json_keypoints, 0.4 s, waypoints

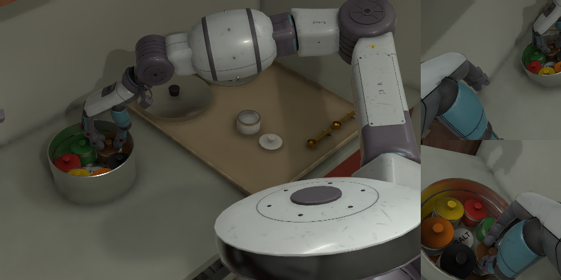R 790 -330 69, 0 0 -100, 91 42 0, 21, tips 22 39 153, 30 78 155, 6 82 155. L 806 6 264, 0 1 -100, -71 70 0, 119, tips 21 14 152, 30 -130 154, 6 -130 154. Base. Camera 23 497 1047, 38 -64 -66, -86 -51 0
{"right": {"points": [790.2, -330.0, 188.6, 771.6, -338.4, 68.5, 808.8, -321.3, 68.6], "thumb": [21.8, 38.6, 152.8], "index": [30.2, 78.4, 154.6], "middle": [5.9, 81.5, 154.9]}, "left": {"points": [805.9, 5.6, 384.0, 756.6, 55.2, 264.2, 855.4, -42.7, 263.7], "thumb": [21.4, 13.5, 151.9], "index": [29.9, -129.6, 153.6], "middle": [5.8, -130.1, 154.5]}, "base": [0.0, 0.0, 0.000]}

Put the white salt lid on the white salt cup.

{"right": {"points": [790.3, -330.4, 209.4, 772.2, -338.6, 89.4, 808.6, -321.9, 89.5], "thumb": [21.9, 38.8, 153.1], "index": [30.1, 78.3, 154.7], "middle": [5.9, 78.5, 154.9]}, "base": [0.0, -0.2, 0.000]}
